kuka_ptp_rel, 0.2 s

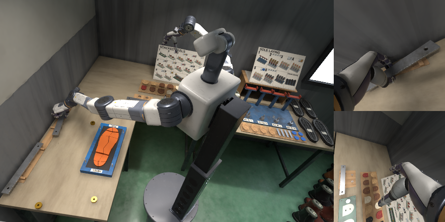R joints 73 62 -43 112 -112 95 -141, 538 -317 432, 0 0 -100, 100 0 0, 96, tips 15 -12 123, 21 106 124, 4 106 125, -13 107 122, -28 104 102. L joints 64 20 -82 22 39 -47 73, 749 401 35, 3 4 -100, -69 -73 -5, 27, tips 15 -26 124, 23 -69 125, 6 -69 125, -10 -42 56, -22 -42 51. Torso joints 813. Camera -263 742 1066, 41 -61 -68, -73 -67 16

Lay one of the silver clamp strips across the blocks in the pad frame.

L: PTP_REL {A1 0.32, A2 1.61, A3 -0.06, A4 3.30, A5 -0.46, A6 -1.67, A7 0.95}
L: GRIP(12.5)
